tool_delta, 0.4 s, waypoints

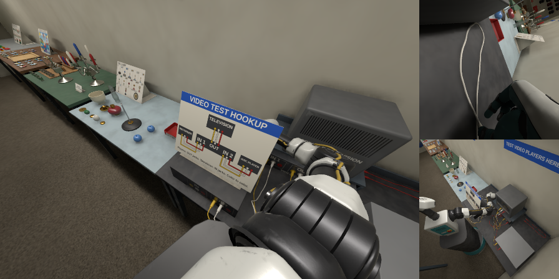R 228 637 635, 14 90 42, -93 -3 37, 6, tips 15 32 124, 15 62 126, 6 44 74, -10 40 63, -21 40 57. Base. Head -38 45. Camera 669, 1 73 69, 100 -1 0

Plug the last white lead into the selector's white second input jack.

R469496510507511516501t500500501i500501500m500500500r500500503l501499503 B500500500
